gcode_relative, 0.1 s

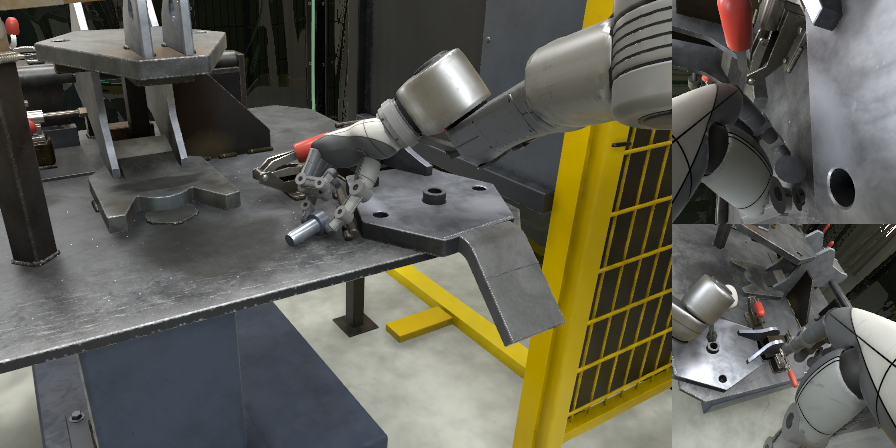R 449 -339 327, 0 0 -100, 100 0 0, 104, tips 9 -10 133, 25 112 135, 7 113 135, -11 113 131. L 773 -137 21, 29 53 -79, -88 48 -1, 18, tips 14 -25 134, 17 -72 136, 7 -47 80, -11 -43 71. Camera 557 543 341, 25 -87 -42, -96 -27 0

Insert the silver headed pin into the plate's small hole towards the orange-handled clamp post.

T2 G91 G1 X0.0 Y0.0 Z0.0 A0.0 B0.0 C0.0 S1.7
